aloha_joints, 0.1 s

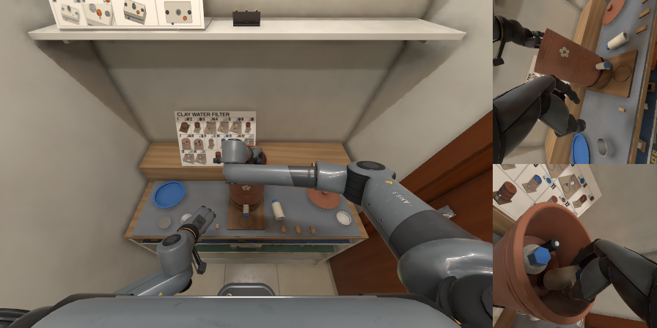R joints 60 27 -79 95 28 -102 88, 566 -40 328, -9 -33 -94, 96 -28 0, 39, tips 17 16 124, 26 72 125, 6 72 124, -14 43 56. L joints -17 54 -52 130 -34 -52 40, 365 165 253, 34 30 -89, -81 58 -11, 20, tips 17 -21 124, 26 -72 125, 6 -44 74, -13 -40 66. Torso joints 926. Base. Head 0 50. Camera 128 0 876, 64 0 -77, 0 -100 0
[-0.297, 0.946, -0.906, 2.274, -0.597, -0.901, 0.701, 0.21, 0.017, -0.021, 0.124, 0.026, -0.072, 0.125, 0.006, -0.044, 0.074, -0.013, -0.040, 0.066, 1.045, 0.476, -1.371, 1.650, 0.488, -1.772, 1.543, 0.41, 0.017, 0.016, 0.124, 0.026, 0.072, 0.125, 0.006, 0.072, 0.124, -0.014, 0.043, 0.056, 0.926, 0.000, 0.000, 0.000, 0.000, 0.873]

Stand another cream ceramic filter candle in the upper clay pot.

[-0.297, 0.946, -0.906, 2.274, -0.598, -0.901, 0.701, 0.21, 0.017, -0.021, 0.124, 0.026, -0.072, 0.125, 0.006, -0.044, 0.074, -0.013, -0.041, 0.066, 1.037, 0.470, -1.379, 1.637, 0.478, -1.760, 1.547, 0.25, 0.020, 0.039, 0.119, 0.025, 0.060, 0.122, 0.006, 0.062, 0.121, -0.013, 0.043, 0.057, 0.926, 0.000, 0.000, 0.000, 0.003, 0.872]
